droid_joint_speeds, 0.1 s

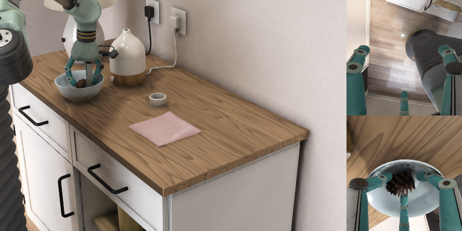R joints 114 -21 143 87 46 65 -33, 554 -222 45, 0 9 -100, -85 53 5, 56, tips 0 -36 146, 31 19 146, -31 18 146. L joints 117 38 -78 124 -99 125 -42, 331 149 297, 0 0 -100, 0 -100 0, 142, tips 0 82 147, 71 -41 147, -71 -41 147. Torso joints 298. Camera -1073 -762 757, 89 14 -44, 15 -99 0

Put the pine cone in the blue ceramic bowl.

[0.24, 0.07, -0.09, 0.01, -0.29, 0.28, -0.06, 0.61, 0.000, 0.002, 0.013, 0.000, 0.000, 0.000, 0.000, 0.000, 0.000, 0.00, 0.00, 0.00, 0.00, 0.00, 0.00, 0.00, 0.00, 0.000, 0.000, 0.000, 0.000, 0.000, 0.000, 0.000, 0.000, 0.000, 0.000]
